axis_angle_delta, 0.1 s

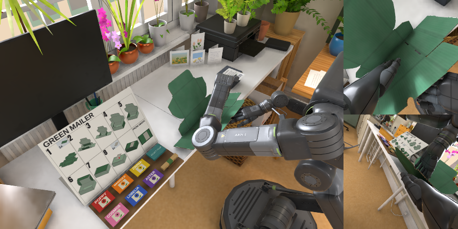R 316 -74 739, 19 20 -96, 67 69 27, 29, tips 56 104 74, 27 143 97, 4 153 102, -17 142 102, -41 123 84. L 384 3 807, -58 2 -82, -81 5 58, 31, tips 55 -104 74, 27 -144 97, 5 -157 97, -18 -144 98, -40 -123 85. Base. Camera 52 760 1609, 48 -54 -69, -76 -65 -2

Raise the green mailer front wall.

right position: 0.3 0.0 0.2; rotation: 0.38 -0.92 0.06 0.2; gripper: 3.0; thumb: 0.1 0.0 0.0; index: 0.1 0.0 0.0; ring: 0.0 0.3 -0.4; little: -0.4 0.3 -0.5
left position: -0.9 0.3 -0.9; rotation: 0.11 0.99 0.01 5.0; gripper: 1.6; thumb: 0.0 0.0 -0.1; index: 0.0 0.1 0.2; middle: -0.1 2.2 2.1; ring: 0.0 -0.1 0.0; little: 0.0 0.0 0.0
base: 0.0 0.0 0.0
